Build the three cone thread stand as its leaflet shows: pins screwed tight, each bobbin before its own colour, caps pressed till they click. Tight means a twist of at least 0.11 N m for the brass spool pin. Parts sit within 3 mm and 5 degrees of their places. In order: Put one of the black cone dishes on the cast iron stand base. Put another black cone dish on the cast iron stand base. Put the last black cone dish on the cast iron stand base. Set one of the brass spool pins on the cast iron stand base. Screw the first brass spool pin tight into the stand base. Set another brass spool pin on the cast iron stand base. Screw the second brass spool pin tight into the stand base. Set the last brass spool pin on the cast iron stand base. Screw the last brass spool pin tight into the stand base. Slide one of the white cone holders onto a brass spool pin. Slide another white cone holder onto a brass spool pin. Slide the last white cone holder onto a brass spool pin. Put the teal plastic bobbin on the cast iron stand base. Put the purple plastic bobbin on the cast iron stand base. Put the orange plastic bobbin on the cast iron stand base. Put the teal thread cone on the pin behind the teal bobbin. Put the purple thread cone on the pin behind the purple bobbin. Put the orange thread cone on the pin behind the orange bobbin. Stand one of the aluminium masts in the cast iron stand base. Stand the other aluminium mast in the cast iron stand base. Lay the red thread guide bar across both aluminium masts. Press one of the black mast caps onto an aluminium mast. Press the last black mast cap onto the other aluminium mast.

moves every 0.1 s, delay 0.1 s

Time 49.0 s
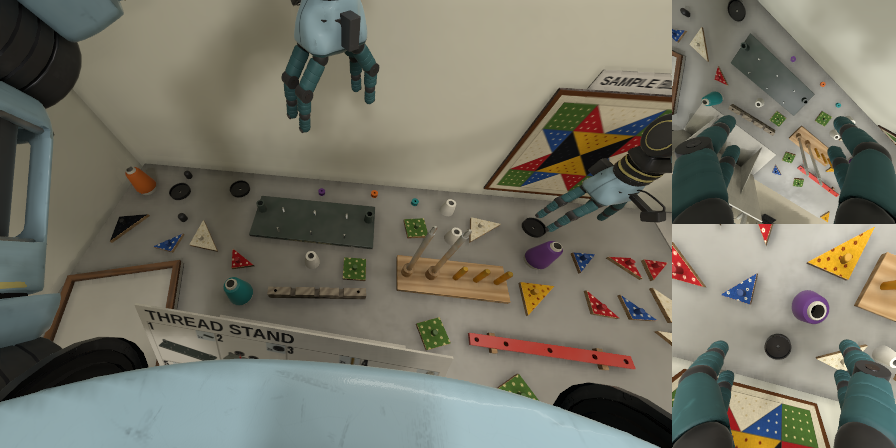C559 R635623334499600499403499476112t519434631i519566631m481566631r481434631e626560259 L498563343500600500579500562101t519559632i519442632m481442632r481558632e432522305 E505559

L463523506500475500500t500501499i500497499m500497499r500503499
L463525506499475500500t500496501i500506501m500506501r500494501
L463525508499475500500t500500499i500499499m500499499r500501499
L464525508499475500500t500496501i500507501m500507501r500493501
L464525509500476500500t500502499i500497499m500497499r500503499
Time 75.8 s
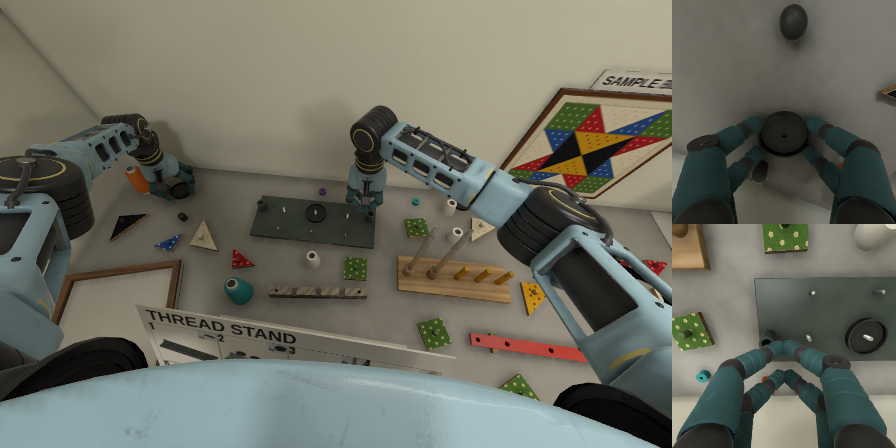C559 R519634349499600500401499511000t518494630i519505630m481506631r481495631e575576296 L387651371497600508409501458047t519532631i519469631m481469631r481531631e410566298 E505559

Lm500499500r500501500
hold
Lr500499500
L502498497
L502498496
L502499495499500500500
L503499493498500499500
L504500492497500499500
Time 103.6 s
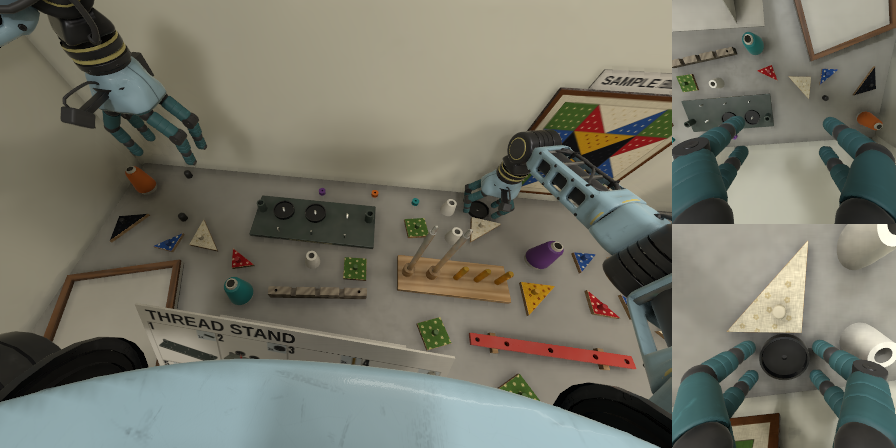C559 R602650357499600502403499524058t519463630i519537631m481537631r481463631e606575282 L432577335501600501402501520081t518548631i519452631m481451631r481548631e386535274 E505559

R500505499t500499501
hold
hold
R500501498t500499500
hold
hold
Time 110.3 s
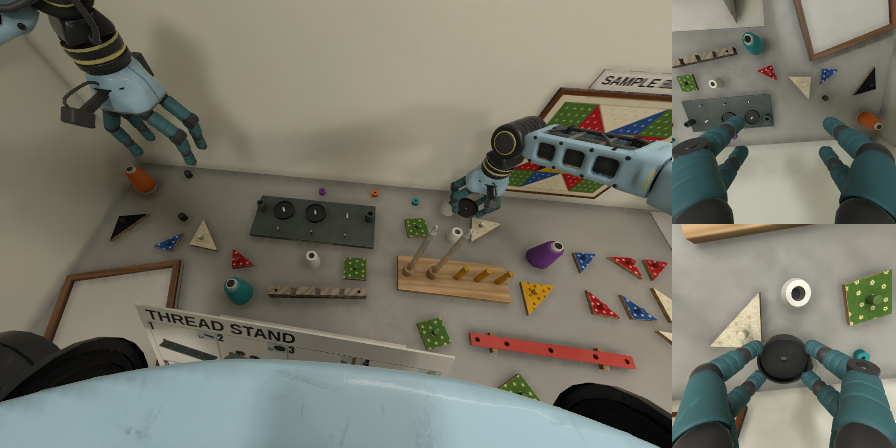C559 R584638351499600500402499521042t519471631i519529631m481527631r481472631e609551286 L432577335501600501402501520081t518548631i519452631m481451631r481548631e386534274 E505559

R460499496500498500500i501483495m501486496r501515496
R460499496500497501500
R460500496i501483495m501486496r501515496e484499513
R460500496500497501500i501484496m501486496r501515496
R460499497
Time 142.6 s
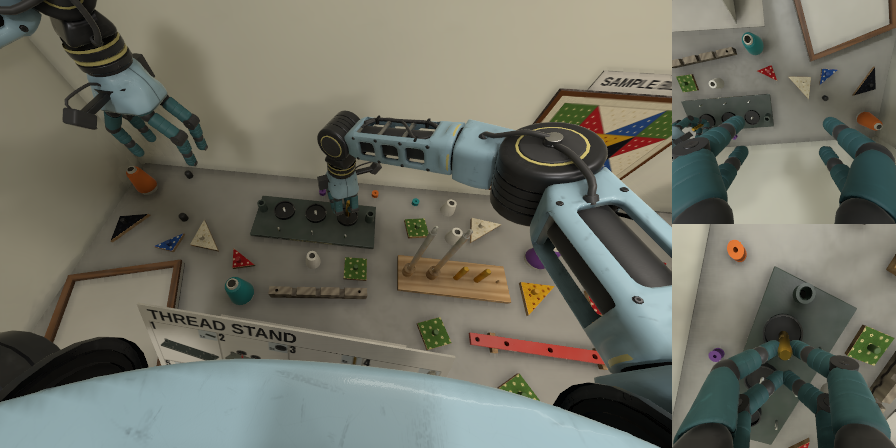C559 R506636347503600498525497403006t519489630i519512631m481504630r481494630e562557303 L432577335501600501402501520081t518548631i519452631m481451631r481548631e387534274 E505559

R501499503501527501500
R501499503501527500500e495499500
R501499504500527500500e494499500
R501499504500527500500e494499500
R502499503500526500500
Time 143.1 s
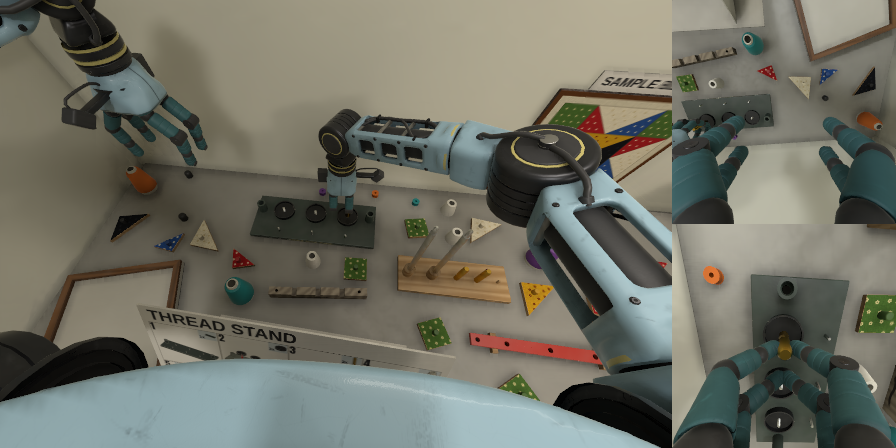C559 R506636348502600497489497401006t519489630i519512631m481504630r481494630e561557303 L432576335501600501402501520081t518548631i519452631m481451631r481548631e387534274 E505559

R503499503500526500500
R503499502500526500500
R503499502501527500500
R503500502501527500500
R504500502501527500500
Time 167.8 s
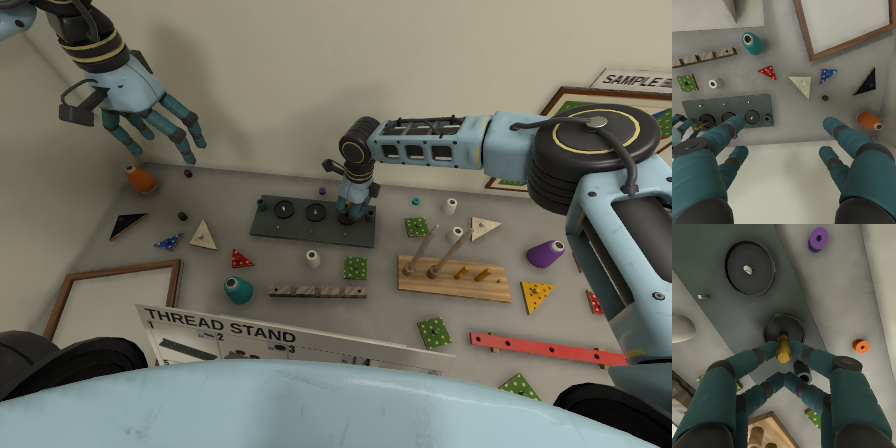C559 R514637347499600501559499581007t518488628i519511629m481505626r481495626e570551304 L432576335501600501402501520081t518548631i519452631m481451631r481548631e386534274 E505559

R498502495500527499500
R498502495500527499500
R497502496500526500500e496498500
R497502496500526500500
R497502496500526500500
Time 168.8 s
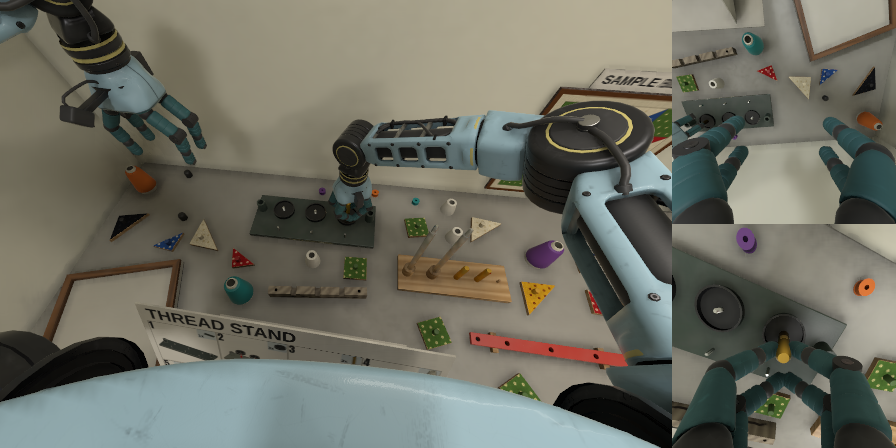C559 R511638345501600501597499523007t518488628i519511629m481505626r481495626e568551304 L432576335501600501402501520081t518548631i519452631m481451631r481548631e386534274 E505559

R496503498500526500500e494500500
R496503498499526500500e493499500
R496503499499525500500
R497502499499523500500
R498502499499519500500
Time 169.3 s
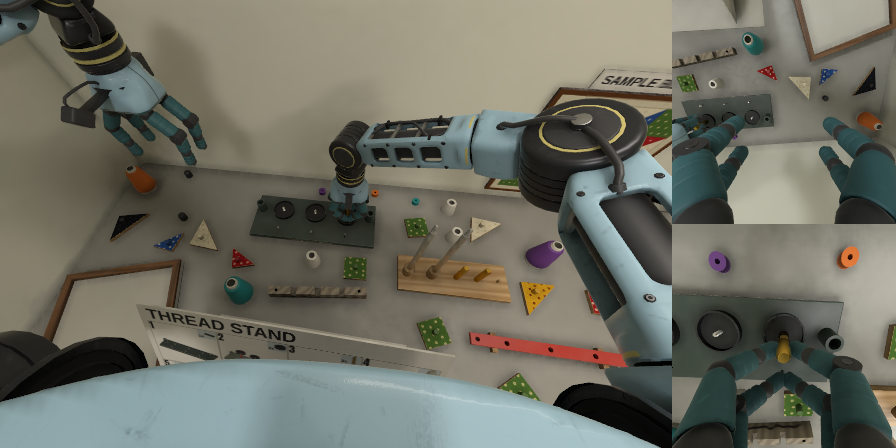C559 R510638344501600501599499489007t518488628i519511629m481505626r481495626e566550304 L432576335501600501402501520081t518548631i519452631m481451631r481548631e386534275 E505559

R498502499500514500500
R499502499500509500500
hold
hold
hold
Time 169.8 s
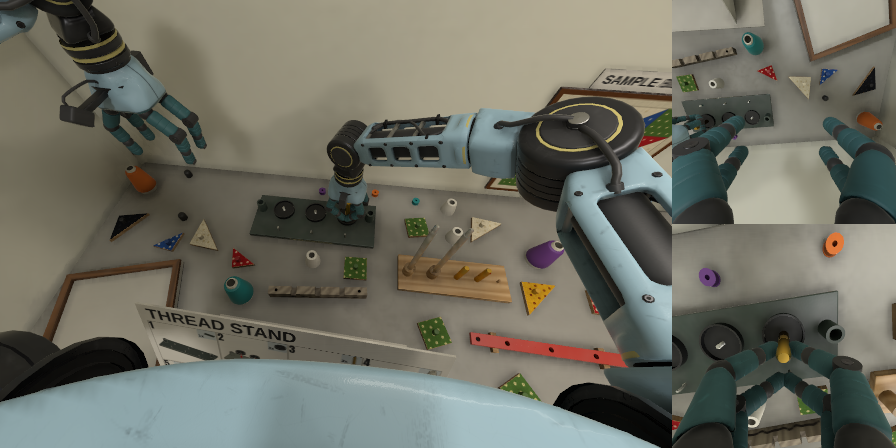C559 R510638344501600501597499475007t518488628i519511629m481505626r481495626e566550304 L432576335501600501402501520081t518548631i519452631m481451631r481548631e386534274 E505559

hold
Rt500515494i500474485m500481489r500519489
R501501499t500505498i500491496m500493497r500507497
Rt500499500i500501500m500501500r500499500
R501500499t500497500i500503500m500503500r500497500
Rt500496500i500504500m500504500r500496500
hold
Rt500499500
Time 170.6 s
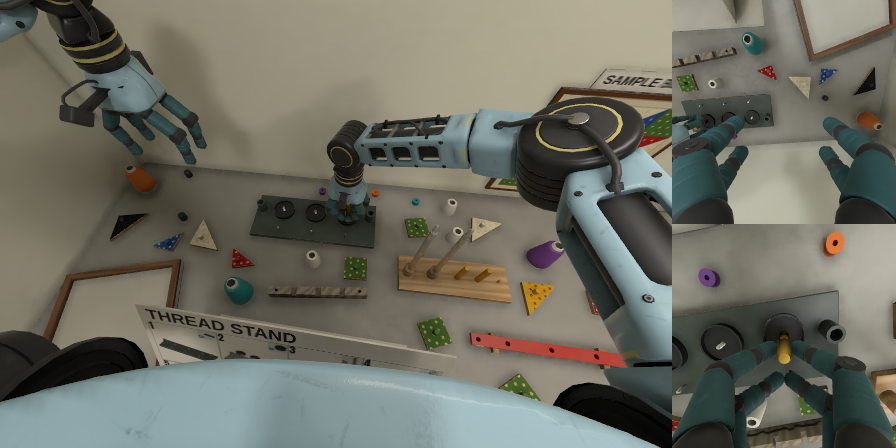C559 R510638344501600501597499475015t518484629i519515629m481509627r481491627e566550304 L432576335501600501402501520081t518548631i519452631m481451631r481548631e387534274 E505559

Rt500498501i500503501m500507502r500493502
Rt500496502i500504502m500509503r500491503
Rt500496502i500504502m500509503r500491503
R501499499500498500500t500497501i500503501m500507502r500493502
R502499498500492500500t500498501i500502501
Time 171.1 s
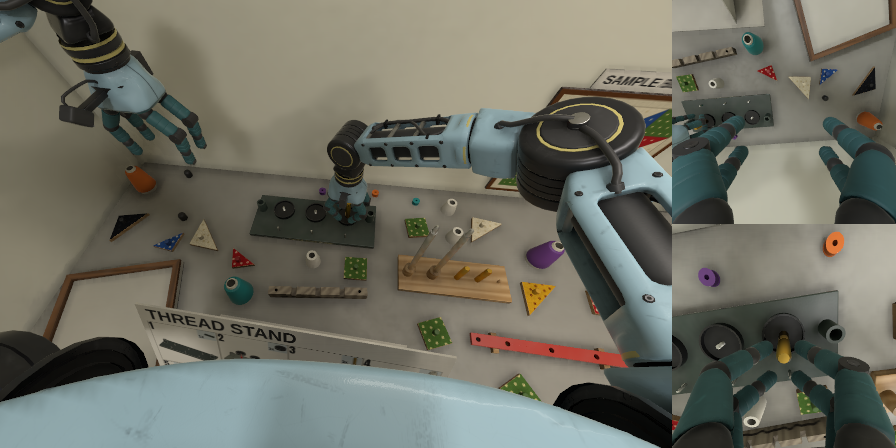C559 R510638344501600500597499476023t518480630i519520631m481518630r481482630e566550304 L432576335501600501402501520081t518548631i519452631m481451631r481548631e387534274 E505559

R504499498500483500500i500502500m500503501r500497501
R506500498500470500500
R507500499500459500500i500501500e505501499
R508500500500452500500e506502499
R509500501500449500500e506502499
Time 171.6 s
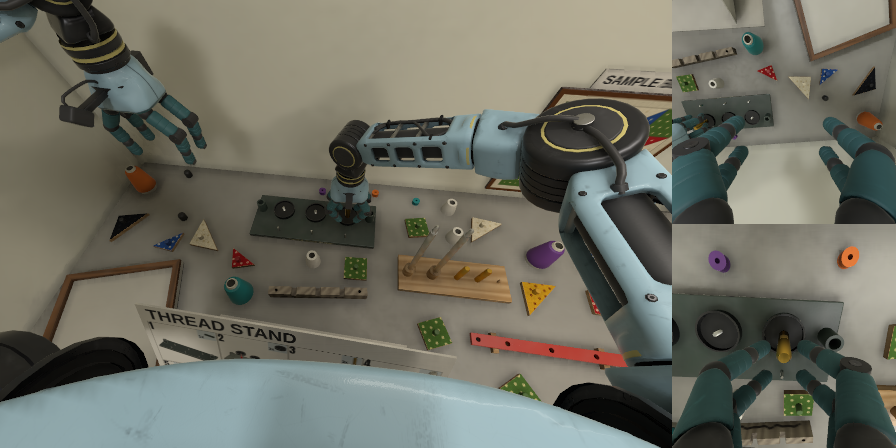C559 R511638344501600501600499508027t518478631i519522631m481521631r481479631e568551303 L432576335501600501402501520081t518548631i519452631m481451631r481548631e386534274 E505559

R509500502500448500500e506504499
R509500503500447500500e505503499
R508500504500447500500e502504500
R507500505500447500500e500504500
R506499505500447500500
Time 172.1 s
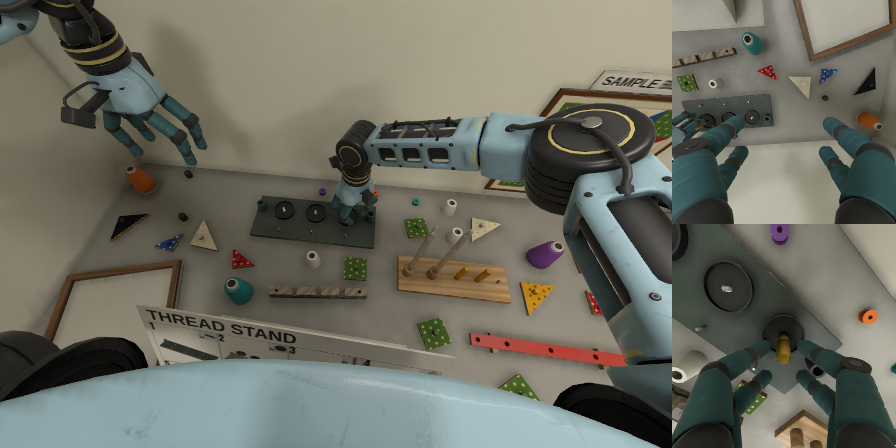C559 R514638346500600501571499570027t518478631i519522631m481522631r481479631e570552303 L432577335501600501402501520081t518548631i519452631m481451631r481548631e386534274 E505559

R505499506500447500500
R504499506500446500500
R503500506500446500500
R501500507500447500500e494505500
R500500507500447500500e492504501
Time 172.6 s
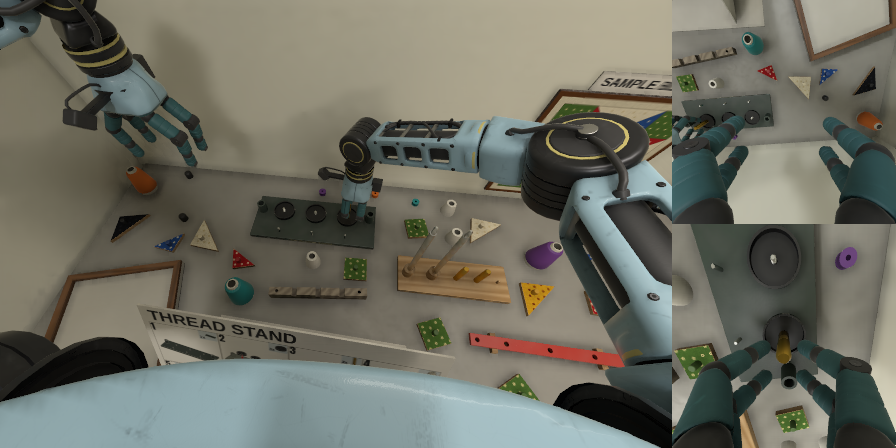C559 R514639349500600501508499600027t518478631i519522631m481522631r481479631e570554303 L432577335501600501402501520081t518548631i519452631m481451631r481548631e386534274 E505559

R499500507500447500500e491504501
R498499507500447500500e491505500
R497499507500447500500e491506499
R496499505500447500500e490506500
R495500504500447500500e490506499
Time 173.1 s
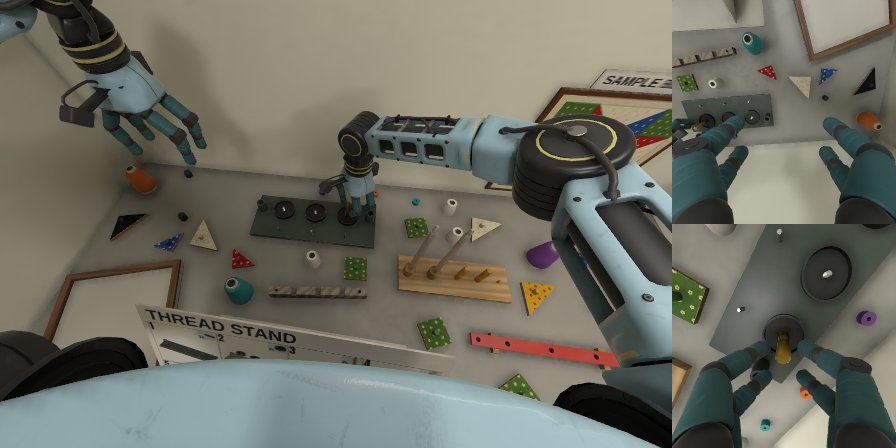C559 R513638352500600500441500581027t518478631i519522631m481522631r481479631e566555303 L432577335501600501402501520081t518548631i519452631m481451631r481548631e386534274 E505559

R494499504500447500500e490505499
R493499503500446500500e490504499
R493499502500446500500e490504499
R493499500500447500500e491504499
R493498500500447500500e491503499
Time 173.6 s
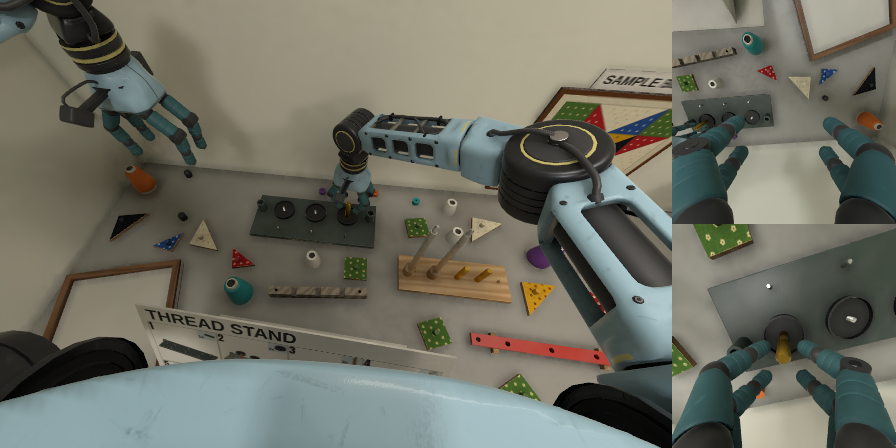C559 R510638353500600499402500522027t518478631i519522631m481522631r481479631e563556303 L432576335501600501402501520081t518548631i519452631m481451631r481548631e387533274 E505559

R492499498500447500500e492503498
R492499497500447501500e493503499
R492499495500447501500e494502499
R493499494500447500500
R494499494501447500500
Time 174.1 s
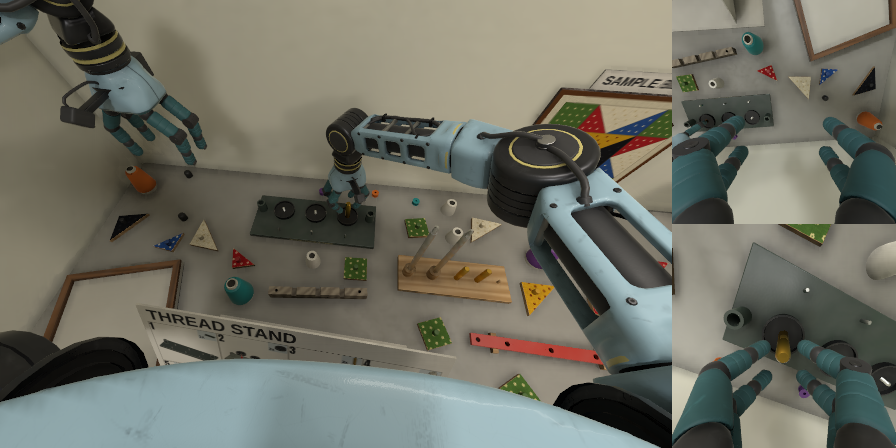C559 R507638351499600499412499453027t518478631i519522631m481522631r481479631e561558303 L432577335501600501402501520081t518548631i519452631m481451631r481548631e387534274 E505559

R495500493501447500500
R496500492500447500500
R497500492500447500500e500500500
R498500491500447500500e501499500
R499500491500447500500e502498501
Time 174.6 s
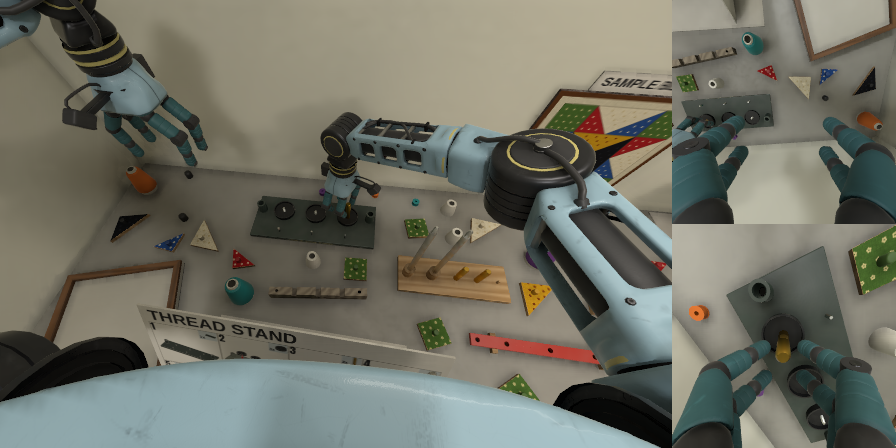C559 R506638349500600499464499407027t518478631i519522631m481522631r481479631e561558303 L432577335501600501402501520081t518548631i519452631m481451631r481548631e386534274 E505559

R500500491500447500500e504499500
R501500490500447500500e505500500
R503499491500450500500e506500500
R504500492500454500500e506500500
R504499493500462500500e505500500
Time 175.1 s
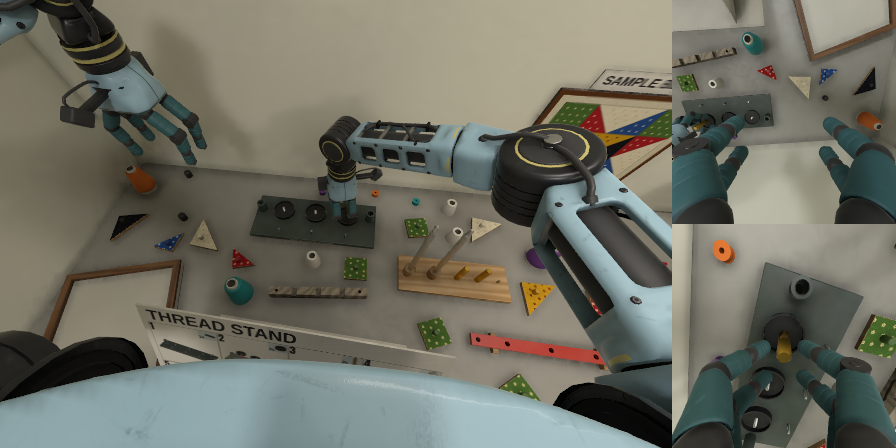C559 R506638346501600500533499406027t518478631i519522631m481522631r481479631e564557303 L432577335501600501402501520081t518548631i519452631m481451631r481548631e387534274 E505559

R503499495500470500500e503500500
R502499496500481500500
hold
hold
hold
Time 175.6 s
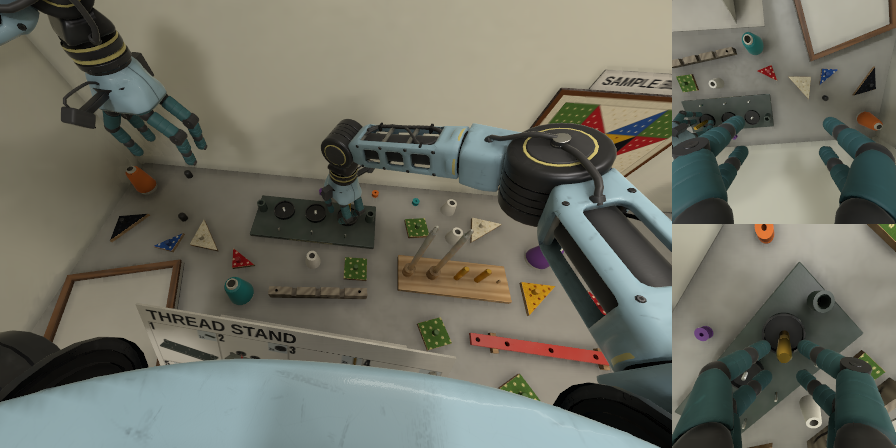C559 R507638345501600500562499421027t518478631i519522631m481522631r481479631e565557303 L432577335501600501402501520081t518548631i519452631m481451631r481548631e387534274 E505559

hold
Rt500505500i500495500m500496500r500505500
hold
R502499499t500506500m500496500r500505500
Rt500506500i500495500m500496500r500505500
Rt500505500i500495500m500496500r500505500
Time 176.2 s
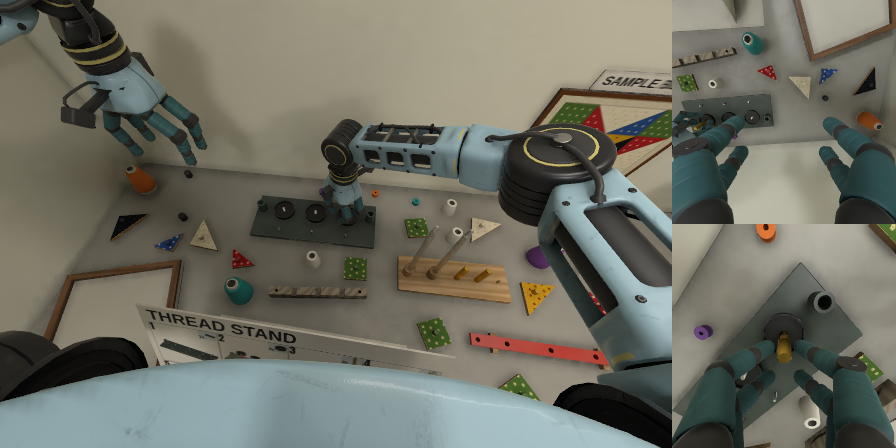C559 R507638345501600500562499421017t518484631i519517631m481518631r481483631e565557303 L432577335501600501402501520081t518548631i519452631m481451631r481548631e387534274 E505559

Rt500506500m500496500r500505500
Rt500500499i500495500m500496500r500505500
Rt500500499i500501500m500496500r500505500
Rm500496500r500505500
Ri500501500m500496500r500505500
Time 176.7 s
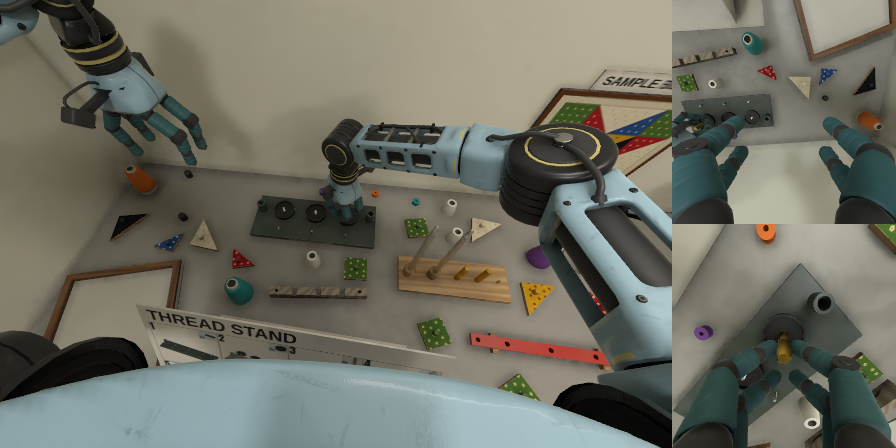C559 R507638345501600500562499421012t518486631i519514631m481512631r481491631e565557303 L432577335501600501402501520081t518548631i519452631m481451631r481548631e387534274 E505559

Rm500496500r500505500
Rm500496500r500503500
Rm500496500
Ri500498499m500499499r500502499
Rt500511495i500483492m500485492r500516491
Rt500520490i500470483m500472482r500529480
Rt500526485i500463475m500464473r500536471
R500499498500501500500m500465474r500535472
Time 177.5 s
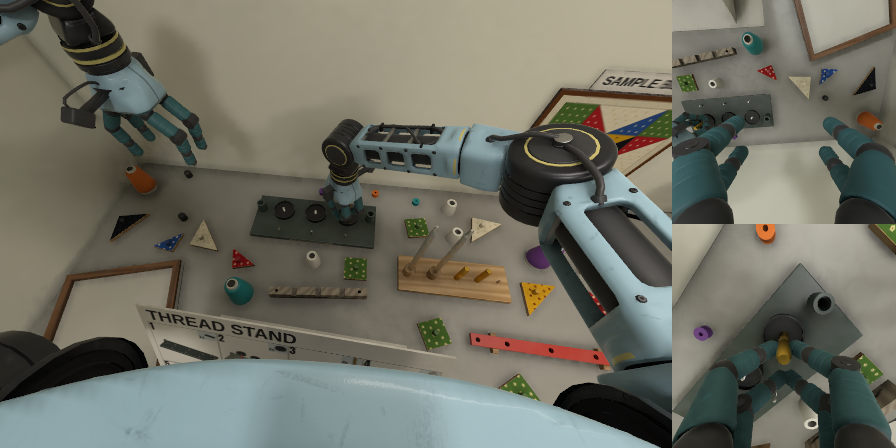C559 R507638345501600500562499421007t518488630i519512630m481506630r481497630e565557303 L432577335501600501402501520081t518548631i519452631m481451631r481548631e386534274 E505559

R500499499500504500500t500519490i500471483m500472481r500529480
R500499499500509500500t500513494i500479490m500480488r500521487
R499499500500515500500t500512495i500482491m500482490r500519489
R499499502500520500500t500511496i500483493m500484492r500517491
R499500502500524500500t500514494i500480490m500480488r500521487
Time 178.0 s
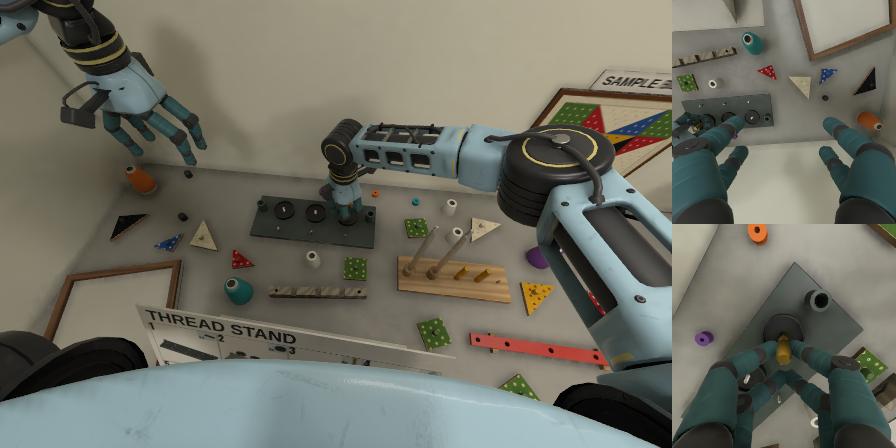C559 R507638345501600499551499414008t518488630i519512630m481507630r481496630e564557303 L432577335501600501402501520081t518548631i519452631m481451631r481548631e386534274 E505559

R499500503500526501500t500517492i500476487m500476485r500524484
R499500503501526500500t500511495i500483492m500483491r500517490
R499500503501526500500
R499500503500526500500t500512495i500481491m500481490r500519489e493499500
R499500503500526500500t500515493i500477488m500478487r500523486
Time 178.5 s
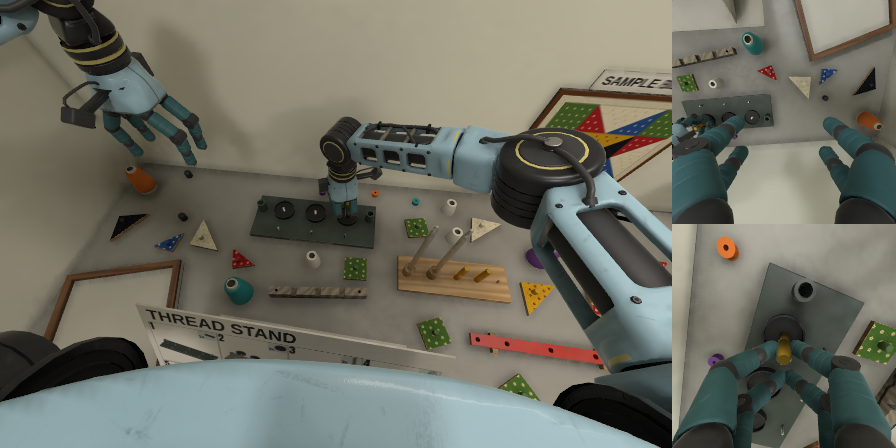C559 R506639347501600499519499402008t518488630i519512630m481507630r481496630e563558303 L432576335501600501402501520081t518548631i519452631m481451631r481548631e386534274 E505559

R500499503500526500500t500517492i500474485m500474484r500526483
R501499503500526500500t500520490i500470482m500471480r500529479
R501499503501526501500t500522488i500467479m500468477r500532476
R501499503501527501500t500524487i500465476m500466474r500534473
R501499503501527500500t500519491i500471483m500472481r500529480
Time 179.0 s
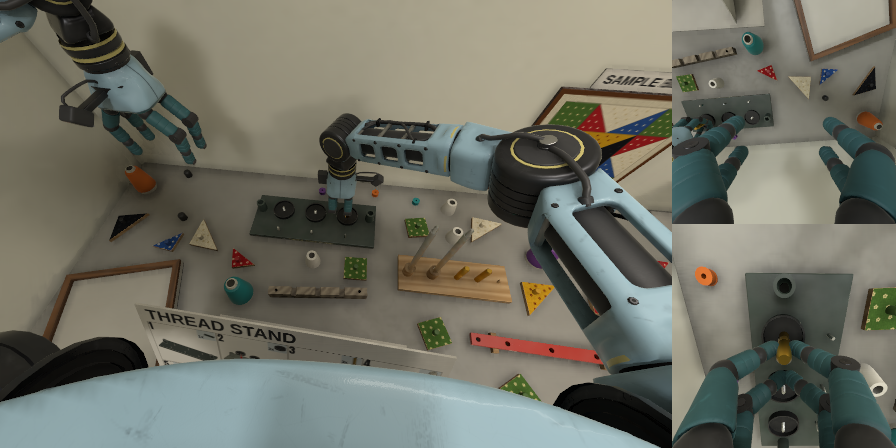C559 R506638348500600499484499401007t518488630i519512630m481506630r481497630e562558303 L432576335501600501402501520081t518548631i519452631m481451631r481548631e386534274 E505559

R501499503500526500500t500514494i500477488m500478487r500522486
R502499503500526500500t500517492i500474485m500475484r500525483
R502500502500526500500t500519490i500470482m500471480r500529479e495499500
R503500502500526500500t500522488i500467479m500468477r500532476
R503499502500526500500t500524487i500464476m500466474r500534473
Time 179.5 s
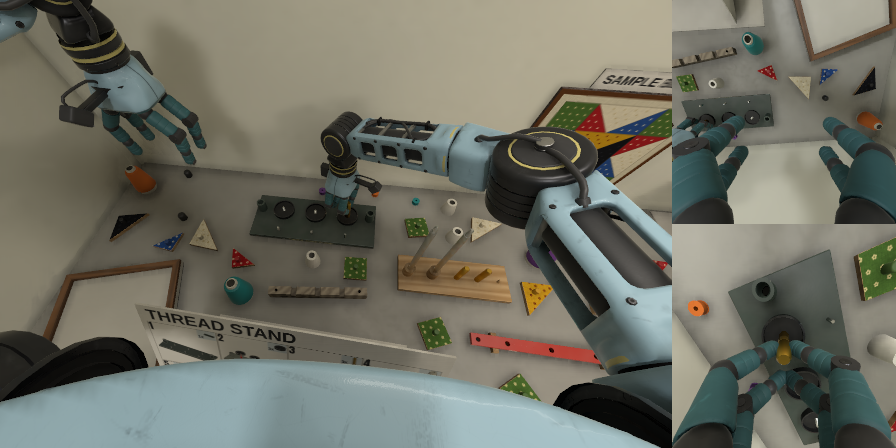C559 R506638350500600499451499413007t518488630i519512630m481507630r481497630e561558303 L432576335501600501402501520081t518548631i519452631m481451631r481548631e386534274 E505559

R503499502500526500500
R504499502500527500500i500465476
R504499502501527500500
R504499502501527500500
R504499501501526500500t500519491i500471483m500472481r500528480
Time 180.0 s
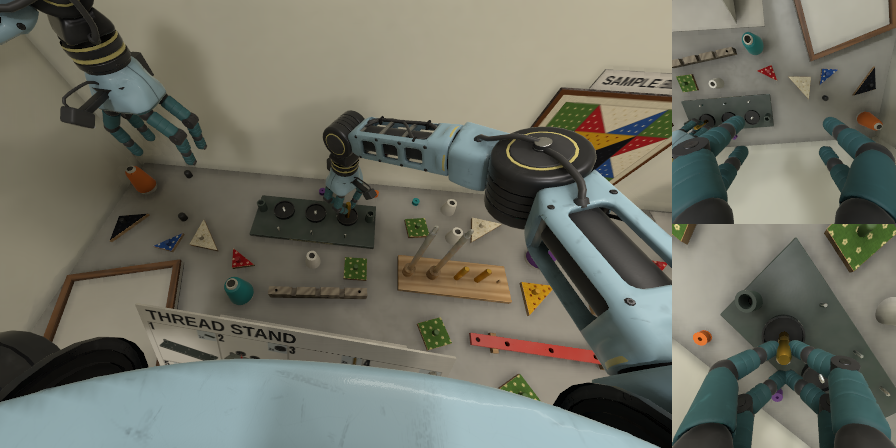C559 R507638351500600499423499436007t518488630i519512630m481506630r481497630e561558303 L432576335501600501402501520081t518548631i519452631m481451631r481548631e386534274 E505559

R504499501500526500500t500513494i500479489m500480488r500521487
R504499501500526500500t500510496i500483492m500484491r500517490
R505499501500526500500e499498500
R505499500500526500500m500483491
R505499500500526500500
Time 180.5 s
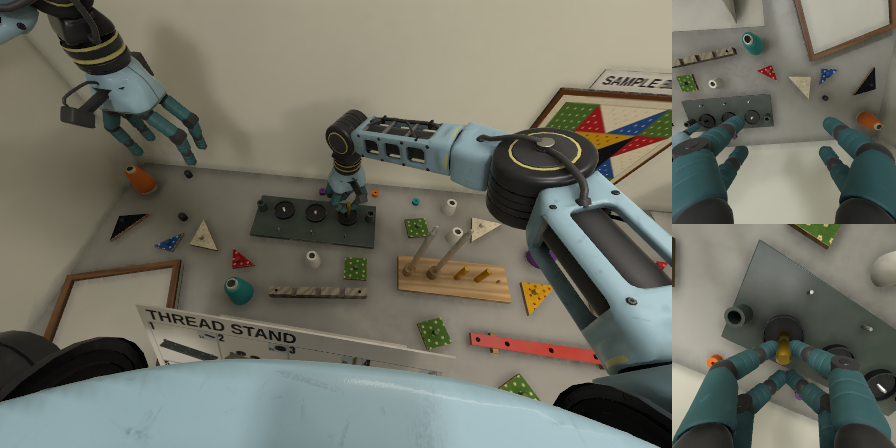C559 R508639352500600499406500466008t518488630i519512630m481507630r481497630e561558303 L432577335501600501402501520081t518548631i519452631m481451631r481548631e386534274 E505559

R505499500500526500500t500514494i500479489m500479488r500521487
R505499500500526500500t500511495i500483492m500483491r500517490
R505499500500526500500
R505499499500526500500
R505499499500526500500t500511496
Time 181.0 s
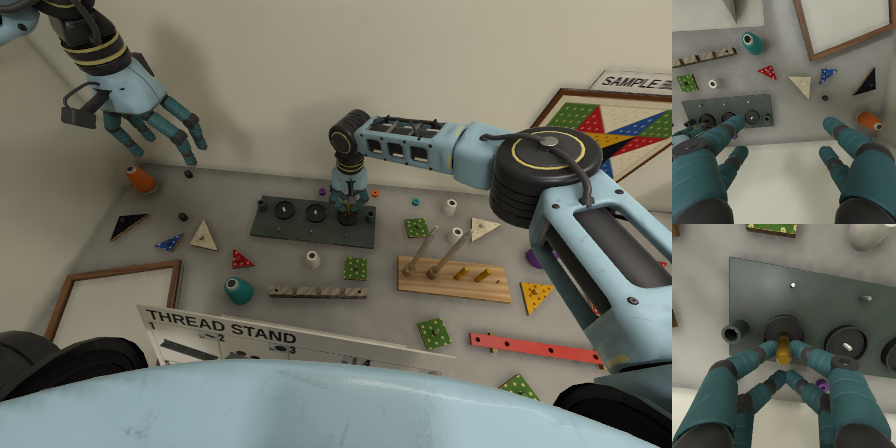C559 R509639352500600499400500501008t518488630i519512630m481507630r481497630e562558303 L432577335501600501402501520081t518548631i519452631m481451631r481548631e386534274 E505559

R506499499501526500500t500514494i500479489m500479488r500521487e502497501
R505499499501526500500t500511496i500483492m500482491r500517491e502496501
R505499498500527500500t500514494i500479489m500479488r500520487e502496500
R505499498500527500500t500516493i500475487m500476486r500524485
R505499497500526500500t500519491i500472484m500472482r500527481
